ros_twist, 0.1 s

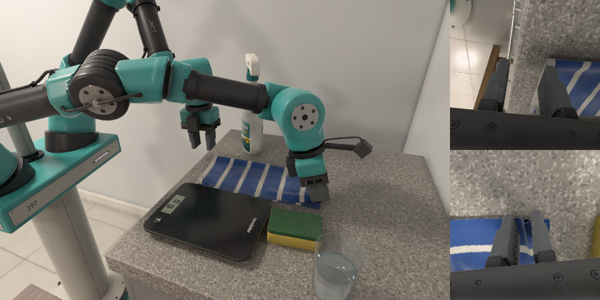R 901 -60 27, 32 2 -95, 7 -100 0, 17. L 588 64 48, 5 0 -100, 99 -10 5, 37. Camera 863 -576 390, -28 84 -47, 95 30 -4

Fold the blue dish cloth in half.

right_twist: {linear: {x: 0.000, y: 0.000, z: 0.000}, angular: {x: 0.00, y: 0.00, z: 0.00}}
right_gripper: {position: 0.000}
left_twist: {linear: {x: 0.000, y: 0.000, z: 0.000}, angular: {x: 0.00, y: 0.00, z: 0.00}}
left_gripper: {position: 0.037}
